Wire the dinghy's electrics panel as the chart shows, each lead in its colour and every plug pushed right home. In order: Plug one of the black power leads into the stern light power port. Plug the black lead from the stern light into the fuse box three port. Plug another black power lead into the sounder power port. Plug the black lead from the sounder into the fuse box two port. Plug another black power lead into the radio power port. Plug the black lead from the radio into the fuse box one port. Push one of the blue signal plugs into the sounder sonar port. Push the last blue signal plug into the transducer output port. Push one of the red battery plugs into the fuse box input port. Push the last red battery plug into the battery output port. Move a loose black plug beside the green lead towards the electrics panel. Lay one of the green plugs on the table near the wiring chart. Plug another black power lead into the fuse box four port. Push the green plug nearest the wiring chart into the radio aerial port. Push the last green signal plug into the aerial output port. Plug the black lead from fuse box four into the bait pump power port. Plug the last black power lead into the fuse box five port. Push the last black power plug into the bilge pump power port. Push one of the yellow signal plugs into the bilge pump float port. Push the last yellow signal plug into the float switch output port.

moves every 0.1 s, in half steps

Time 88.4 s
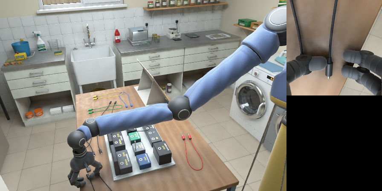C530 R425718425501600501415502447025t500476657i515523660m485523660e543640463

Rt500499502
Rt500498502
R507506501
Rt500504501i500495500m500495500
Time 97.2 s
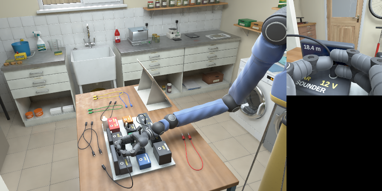C530 R463696451418507443444505582000t500486659i515502660m485512661e637681535

R504500498t500512492i500492494m500489494
R503498501t500504496i500503497m500497497
R503496501t500495500i500514500m500505499
R505494502t500493500i500516500m500507499
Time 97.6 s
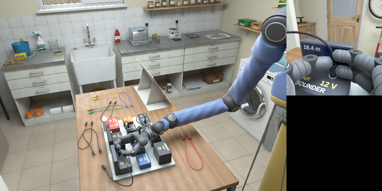C530 R463696451418508443444505582005t500484659i515509659m485514660e637681535

R518482509t500492501i500515501m500507500
R528468517t500495500i500508501
R532458520t500499499i500503500m500501500e521488530
R528452517e519488529
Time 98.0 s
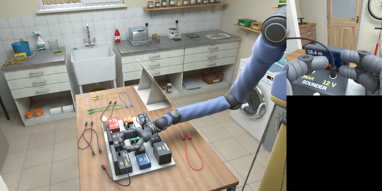C530 R468689455418508443444505582019t500478658i515520660m485520660e642680539

R524448513503500501500t500501500e513488527
R516442510506502504500e506488526
R505430506514502506500
R497414499524502508500
